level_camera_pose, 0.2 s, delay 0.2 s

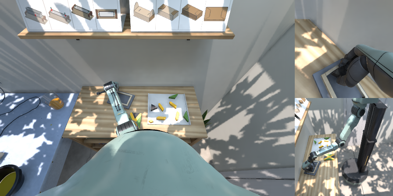R -291 837 613, 0 100 0, -19 0 98, 32, tips 18 18 149, 32 66 152, 8 71 151, -13 50 69. Base. Head 0 56. Camera 890, 0 83 56, 100 0 0
R427709403500600500481500598032t500500500i500500500m500500500r500500500 B500500500 E500500

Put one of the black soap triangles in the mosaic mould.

R427709403500600500481500598039t499494500i500502500m499502500r500500501 E501500
